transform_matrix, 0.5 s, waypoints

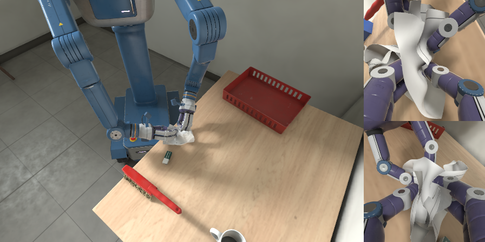R 494 167 63, -1 96 -28, 85 16 51, 8, tips 0 -13 144, 12 11 145, -12 13 145. L 487 204 47, 78 -34 -53, -63 -38 -68, 0, tips 0 7 146, 12 -3 148, -12 -4 146. Camera 997 153 799, -60 6 -80, 13 99 -2
right matrix: -0.534 0.846 -0.008 0.494 0.233 0.156 0.960 0.167 0.813 0.511 -0.280 0.063; gripper: 0.008; thumb: 0.000 -0.013 0.144; index: 0.012 0.011 0.145; middle: -0.012 0.013 0.145
left matrix: -0.030 -0.626 0.780 0.487 -0.861 -0.379 -0.338 0.204 0.507 -0.682 -0.528 0.047; gripper: 0.000; thumb: 0.000 0.007 0.146; index: 0.012 -0.003 0.148; middle: -0.012 -0.004 0.146

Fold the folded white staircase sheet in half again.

right matrix: -0.530 0.848 -0.006 0.499 0.233 0.152 0.961 0.168 0.815 0.508 -0.278 0.067; gripper: 0.000; thumb: 0.000 0.000 0.139; index: 0.012 0.003 0.142; middle: -0.012 0.004 0.142
left matrix: -0.031 -0.626 0.779 0.486 -0.862 -0.378 -0.338 0.204 0.506 -0.682 -0.528 0.047; thumb: 0.000 -0.015 0.134; index: 0.012 0.014 0.138; middle: -0.012 0.010 0.139
